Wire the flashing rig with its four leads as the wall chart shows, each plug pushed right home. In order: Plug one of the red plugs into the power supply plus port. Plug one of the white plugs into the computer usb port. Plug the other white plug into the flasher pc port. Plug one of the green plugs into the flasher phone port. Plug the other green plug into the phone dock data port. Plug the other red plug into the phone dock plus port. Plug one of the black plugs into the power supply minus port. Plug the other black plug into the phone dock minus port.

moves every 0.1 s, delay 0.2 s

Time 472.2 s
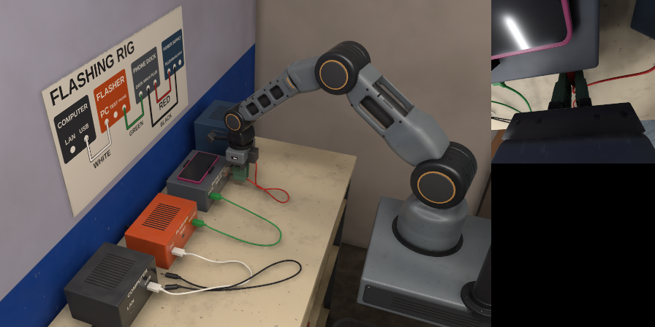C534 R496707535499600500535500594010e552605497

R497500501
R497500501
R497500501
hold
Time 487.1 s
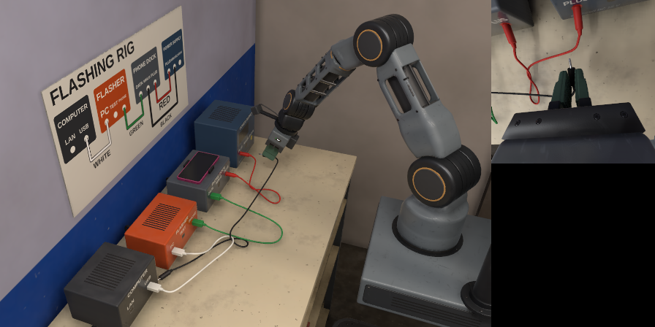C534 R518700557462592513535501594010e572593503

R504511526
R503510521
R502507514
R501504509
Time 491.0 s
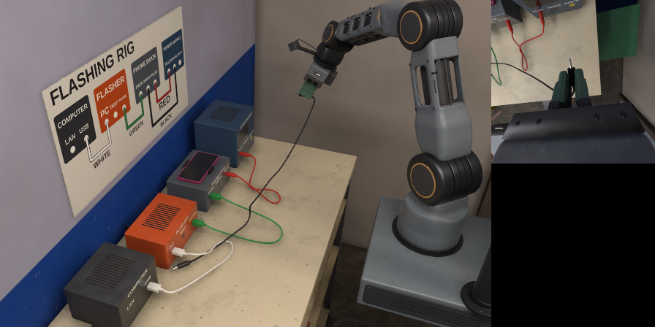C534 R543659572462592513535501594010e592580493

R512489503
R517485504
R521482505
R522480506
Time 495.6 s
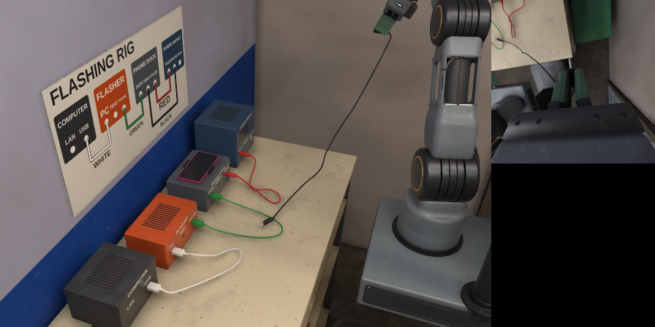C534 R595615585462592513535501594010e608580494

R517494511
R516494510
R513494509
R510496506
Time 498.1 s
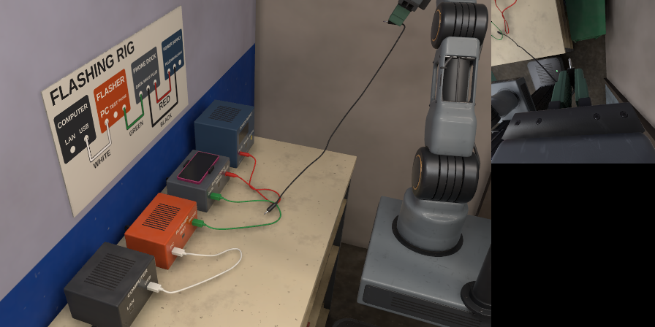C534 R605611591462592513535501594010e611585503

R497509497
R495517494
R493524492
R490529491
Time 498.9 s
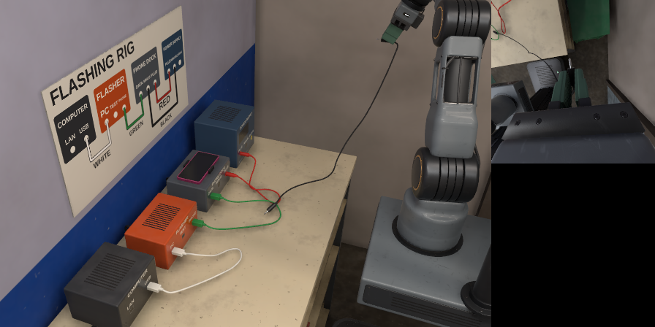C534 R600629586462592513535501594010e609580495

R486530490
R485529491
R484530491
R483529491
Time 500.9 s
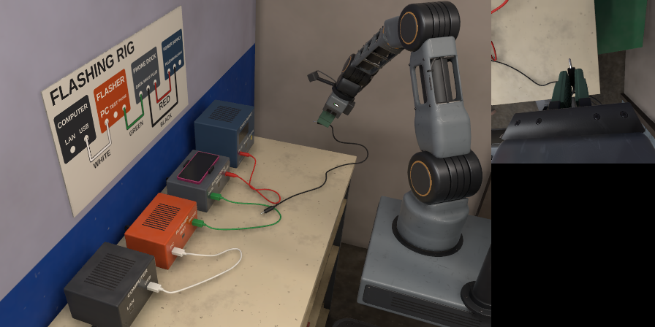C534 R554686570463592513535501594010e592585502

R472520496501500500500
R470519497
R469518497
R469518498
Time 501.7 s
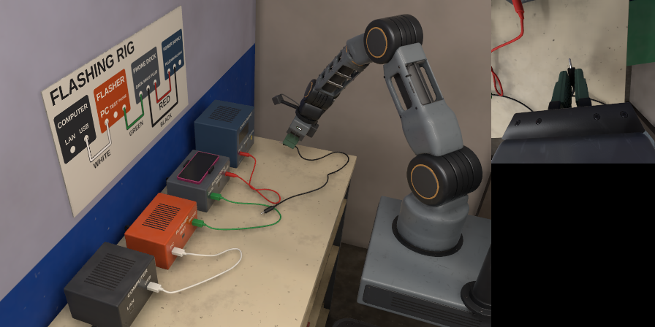C534 R530701569463592514535500594010e577596510

R472508504
R476504506
R479502507
R484500507
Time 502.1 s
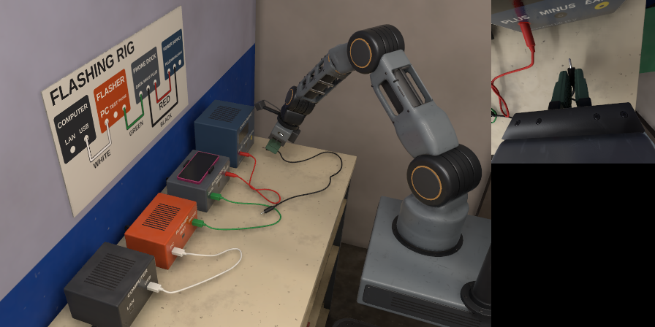C534 R516706571463592514535500594010e570603512

R487500505
R490500503
R493500502
hold
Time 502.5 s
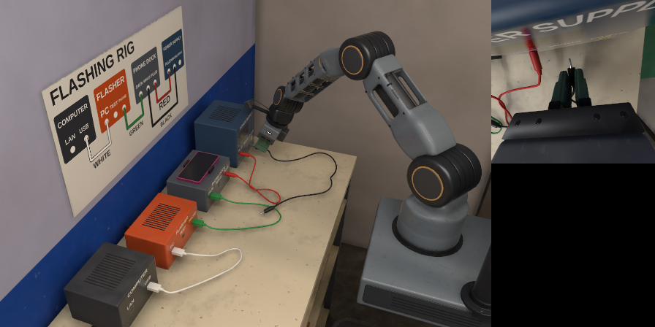C534 R511706573463592514535500594010e567606513

hold
hold
R499500501
R497500502
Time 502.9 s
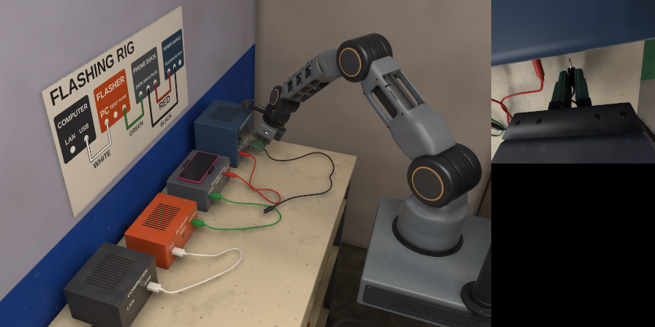C534 R510706573463592514535500594010e567606513

R497500502
R497500502
R497500501500501500500
R497500500
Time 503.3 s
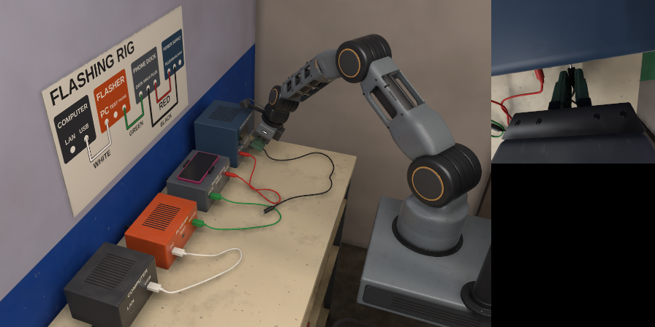C534 R509706574463592514535500594010e566607514

R497500501
R497500502
R497500501
R496499502
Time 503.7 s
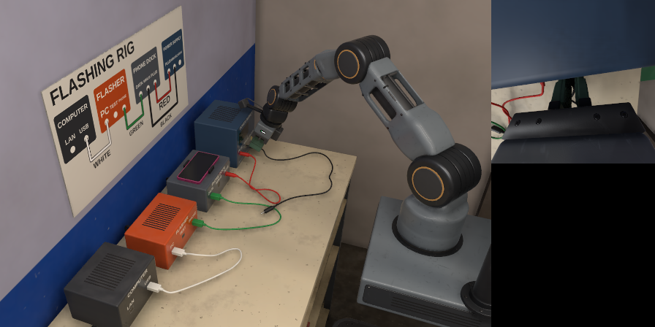C534 R508706574463592514536500593010e566608514

hold
R498500502
hold
hold
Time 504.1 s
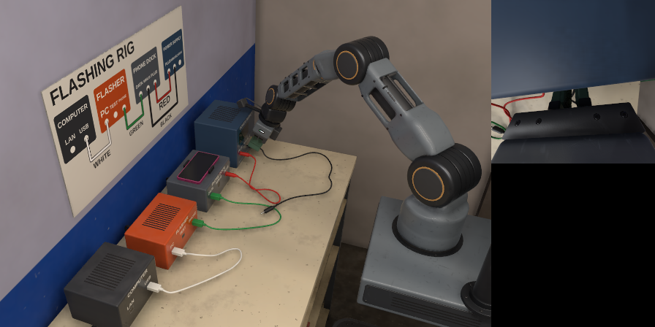C534 R507706575463592514536500593010e565608514

R498500502
R496500502
R495500503
R496500503
R495500503
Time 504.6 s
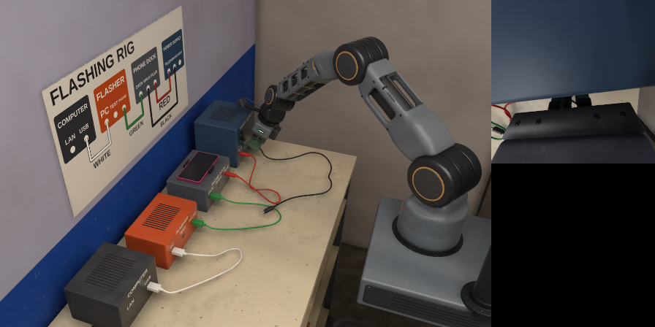C534 R506706575463592514536500593010e565609514

R495500503
R494500503
R493500503
R493500504
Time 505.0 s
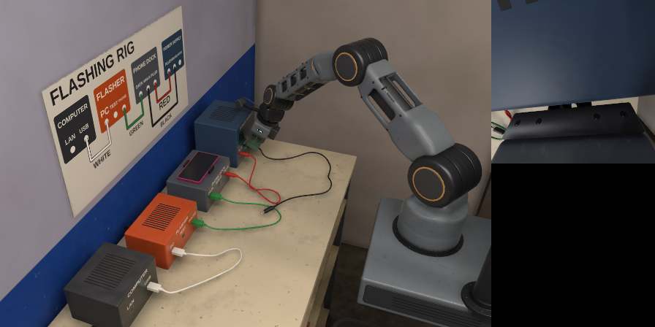C534 R505706575463592514536500593010e564610514

hold
R495500503
hold
hold
hold
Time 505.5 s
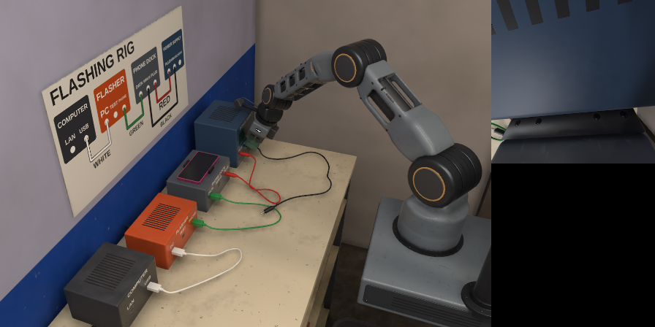C534 R505706575464592514536500593010e564610514

hold
R496500502
R497500502
R499500501501500501500
R500500501
hold
R501500500
hold
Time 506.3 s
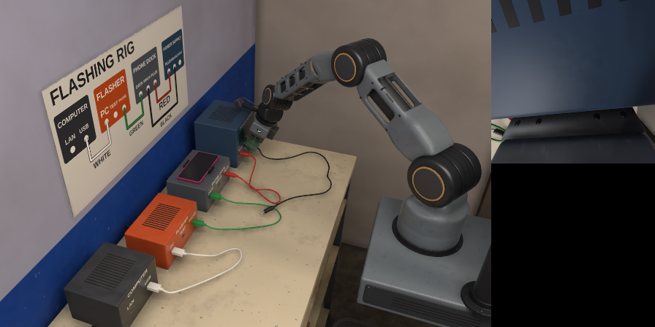C534 R505706575463592514536500593010e564610514

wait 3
R500500500500500500516
hold
hold
R501500500
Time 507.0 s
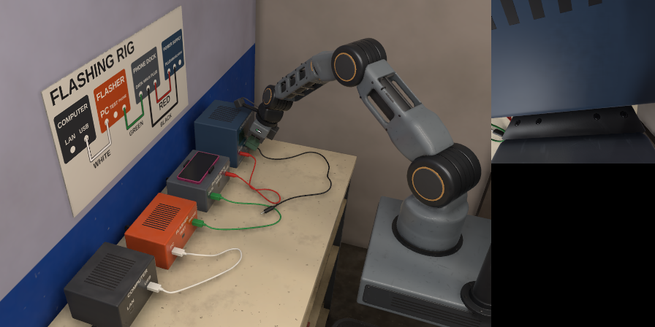C534 R505706575463592514535500594010e564610514

hold
hold
hold
hold
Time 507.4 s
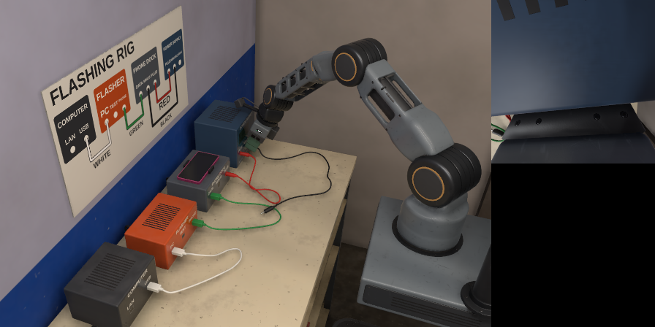C534 R505706576463592514536500593026e564609514

R501495500
R503489499
R507483497
R510481494500499499504
R513483485500494498500
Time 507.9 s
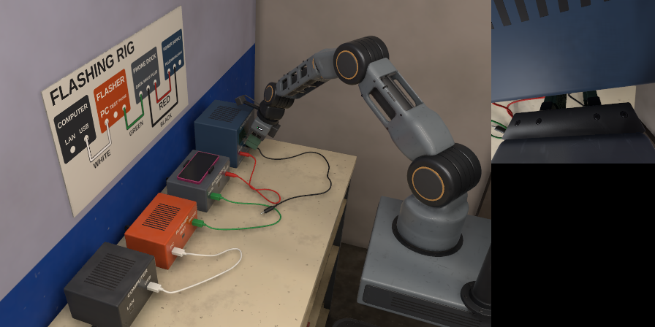C534 R507701575463592515536500593026e566606513

R514487475501489496500
R514491467501485494500
R513495463501483493500
R510499465501484493500
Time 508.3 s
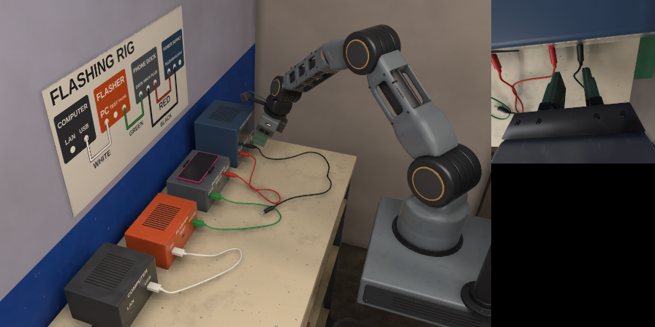C534 R512696565466593511522497597030e570598507

R507501468501485494500
R504502469501485494500
R504502470500485494503
R503502470500486494500
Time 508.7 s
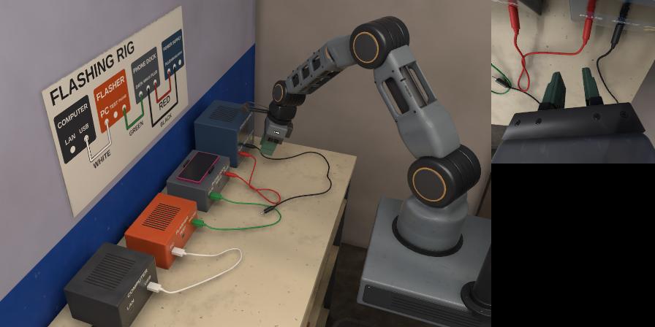C534 R515696551473596505499494600030e571592500

R503503471501486494500
R502504471501486494496
R502505470501485494497
R502505470501485494500
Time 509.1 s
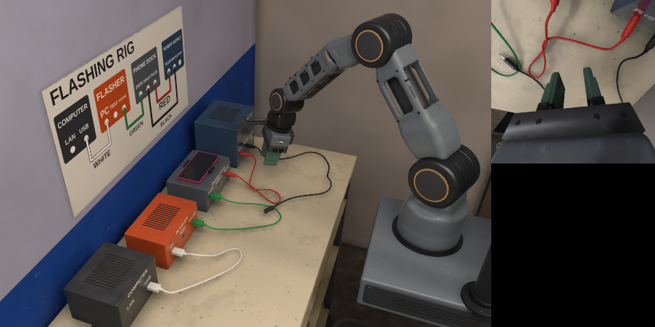C534 R516697539481598502478494597033e570589495

R502506471500486494507
R502506471500486494500
R501507471501486495500
R501510471501486495500
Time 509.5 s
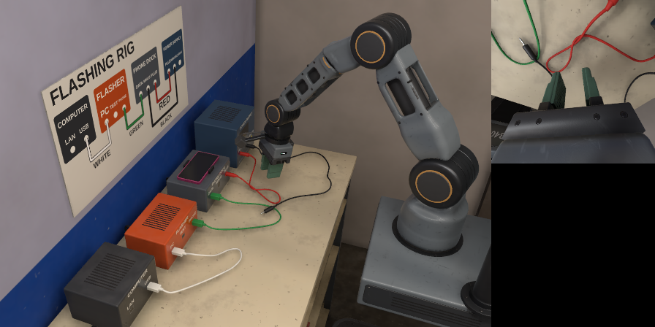C534 R517700525490600499455496589030e568588490

R501513472501486494500
R502516475501487495500
R501516479500490496500
R501512485500493497500
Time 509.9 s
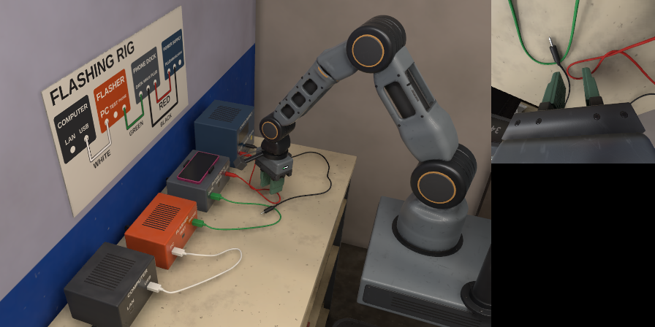C534 R517705515497600500440498580030e564589486

R500507491500495498500
hold
R500501499
hold
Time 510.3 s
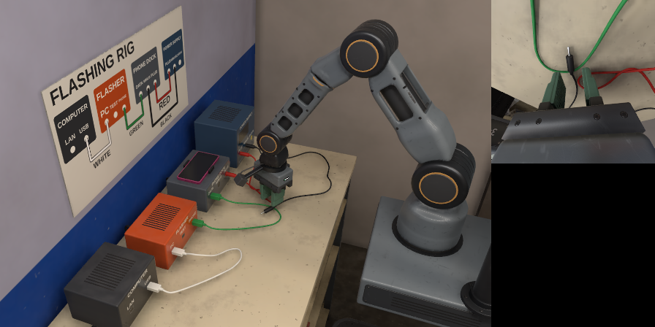C534 R518708510500600500433500575030e561590485

hold
R500501500501501499503
R500501499501503499496
R500503498502504498500
R500504499503505498493
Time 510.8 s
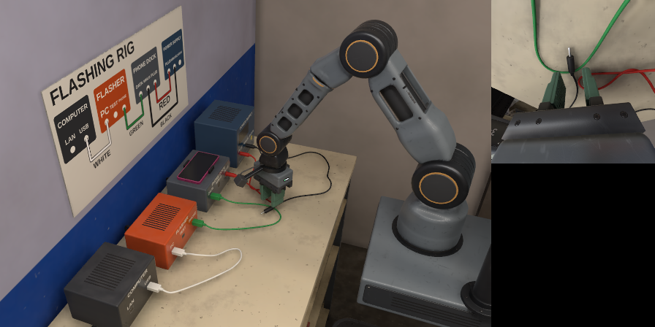C534 R518709510501600500434500575030e561590485

R499506499502505497500
R500507499502505498489
R500507499
R501508499501502499500
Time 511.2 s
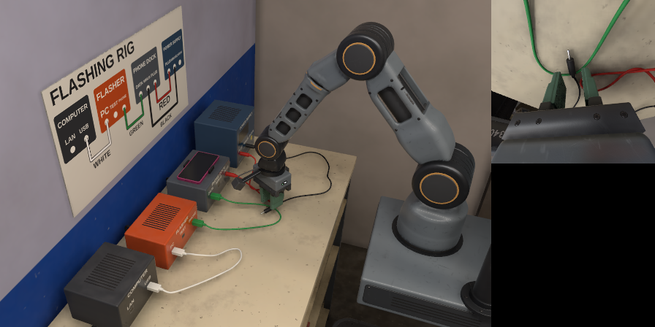C534 R517711509505600504440500580022e558592485

R500508500
R500507500
R500505500
R500503500
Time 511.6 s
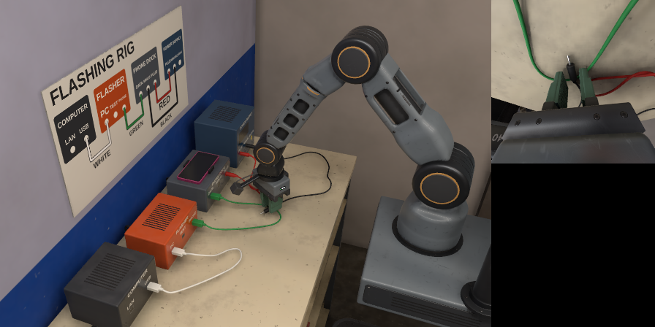C534 R517714509506600504442500581022e556594486

R500502500
hold
hold
R500500500500500500478
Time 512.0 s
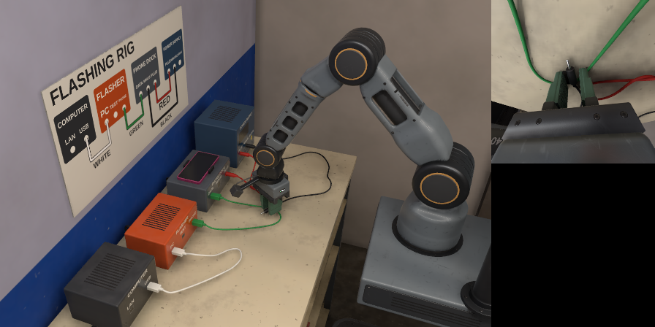C534 R518715509506600504442500581022e556594486

hold
hold
hold
hold
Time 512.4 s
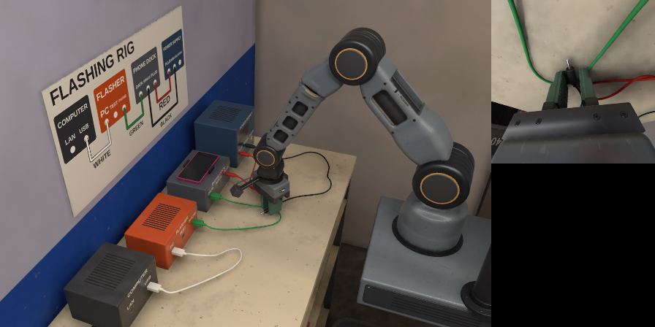C534 R517715509505600504442500581017e556594486

hold
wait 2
R500497500
R500494500
R499489500500501500500
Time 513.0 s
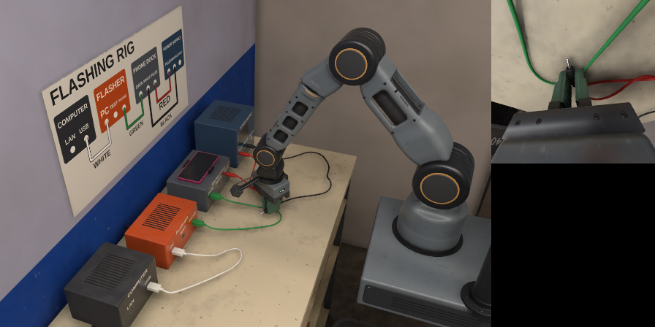C534 R517715509506600504442500581010e556594486

R498486501500502500500
R497486501500504500500
R496489502499507500500
R495492502499510501500
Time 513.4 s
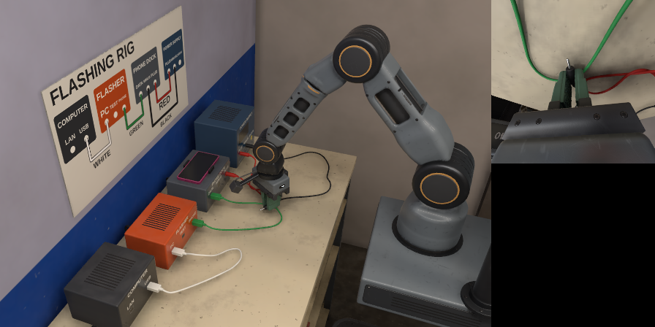C534 R517710509506600504444500583010e559592484

R493493504500513501500
R493494504500515501500
R493494504500517501500
R492495505500518501500
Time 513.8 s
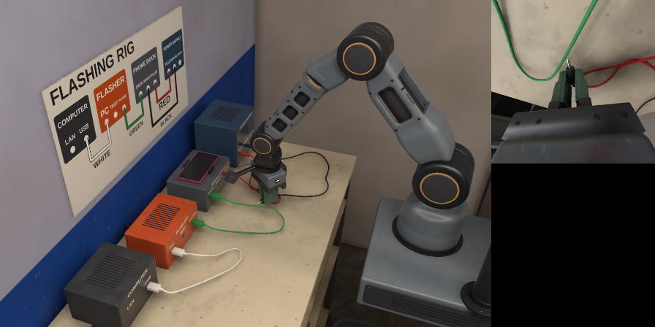C534 R514706511505600503460500592010e559591484

R491497505500518501500
R490499506500517501500
R490500506500517501500
R488500506500517502500
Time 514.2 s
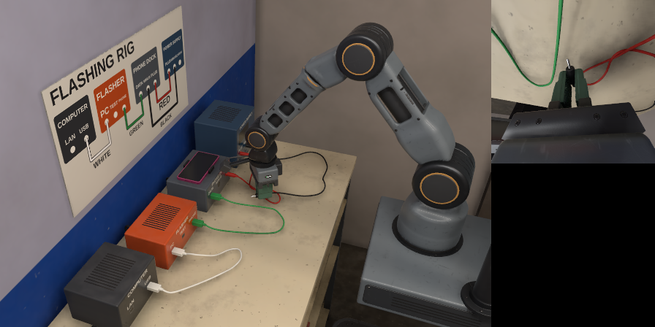C534 R511705513504600501482499598010e559592485

R487501507500517502500
R485501507500517501500
R483502508500518501500
R482502508500516501500
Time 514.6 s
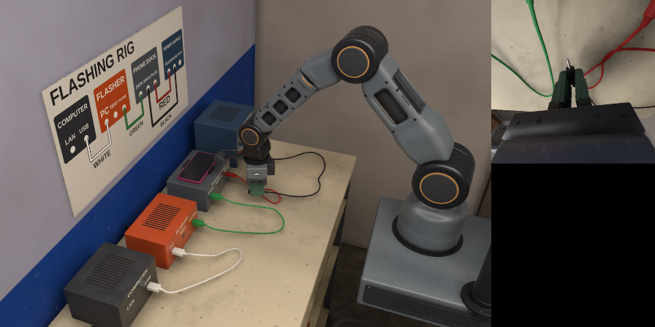C534 R505705516502600500511499599010e556595487

R482503508500514501500
R482502508500510501500
R481502507500506501500
R484501506500503501500
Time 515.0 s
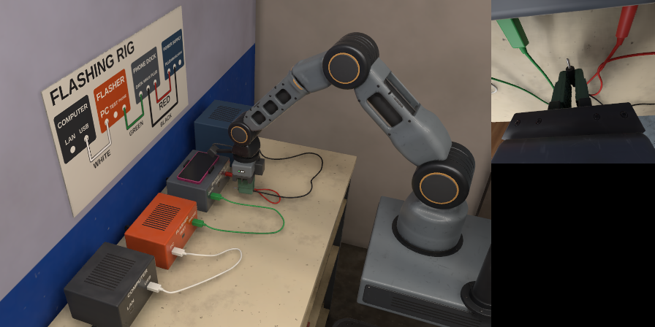C534 R499706519502600500530500595010e552600489

R486501505500502501500
R490500504
R494501502500501500500
hold
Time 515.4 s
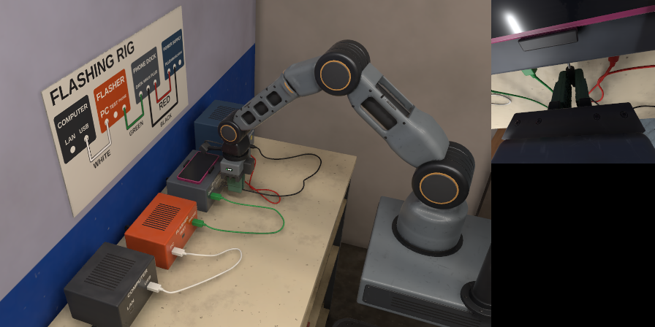C534 R492707521500600500534500594010e549604490

R499500500
hold
hold
R499500501501500501500
R498501501501500502500
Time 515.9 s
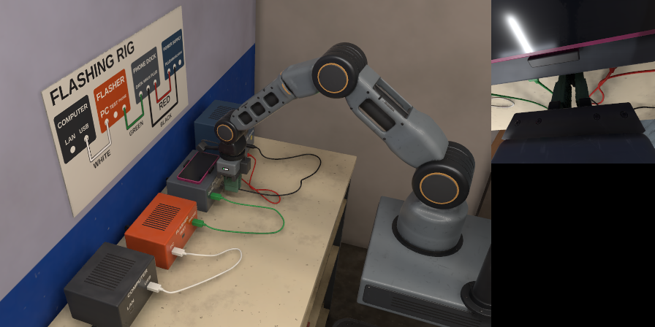C534 R491707522500600500535500594010e549604491

R498501501
R498500501
R497500501
R497500501
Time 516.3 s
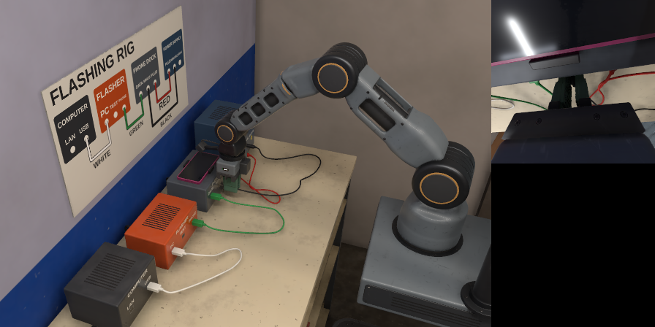C534 R490707522499600501535500594010e549604491

R498500501
R498500501
R497500501
R496500501
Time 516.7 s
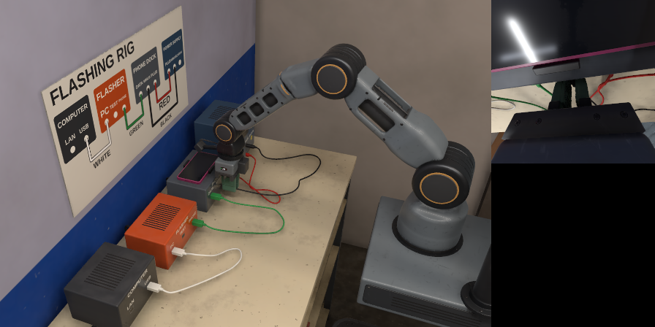C534 R489707523499600501535500594010e548605491

hold
hold
hold
R498500501
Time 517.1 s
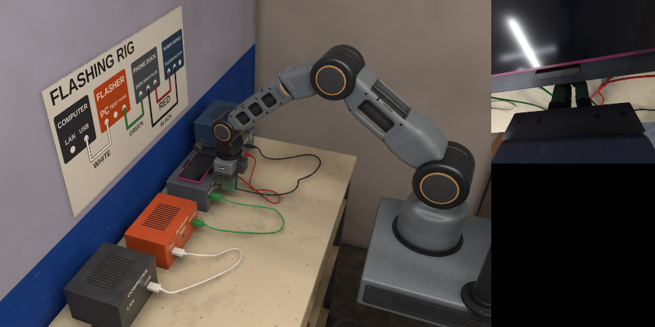C534 R488707523499600501535500594010e548606491

R496500502
R495500502
R495500502
R494500502
R493500503
